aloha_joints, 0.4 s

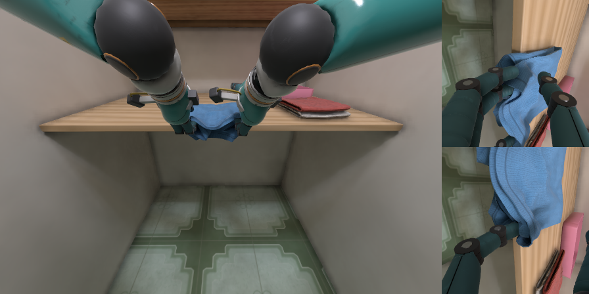R joints 99 48 -89 118 20 -74 104, 569 -28 827, 78 18 -61, 61 2 79, 79, tips 0 -2 140, 12 95 135, -12 94 135. L joints 110 52 -102 123 -155 80 116, 560 98 830, 79 1 -62, 62 2 79, 27, tips 0 40 156, 12 -4 145, -12 -5 145. Torso joints 398. Base. Head 2 28. Camera 189 3 952, 88 3 -47, 3 -100 0
[1.917, 0.908, -1.781, 2.145, -2.699, 1.401, 2.021, 0.22, 0.000, 0.040, 0.156, 0.012, -0.004, 0.145, -0.012, -0.005, 0.145, 1.729, 0.839, -1.545, 2.059, 0.352, -1.294, 1.807, 0.63, 0.000, -0.002, 0.140, 0.012, 0.095, 0.135, -0.012, 0.094, 0.135, 0.398, 0.000, 0.000, 0.000, 0.034, 0.489]

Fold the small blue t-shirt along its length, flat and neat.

[1.917, 0.908, -1.782, 2.145, -2.699, 1.401, 2.021, 0.10, 0.000, 0.024, 0.155, 0.012, -0.005, 0.145, -0.012, -0.005, 0.145, 1.729, 0.839, -1.545, 2.059, 0.352, -1.294, 1.807, 0.52, 0.000, -0.002, 0.140, 0.012, 0.080, 0.144, -0.012, 0.080, 0.144, 0.398, 0.000, 0.000, 0.000, 0.033, 0.489]
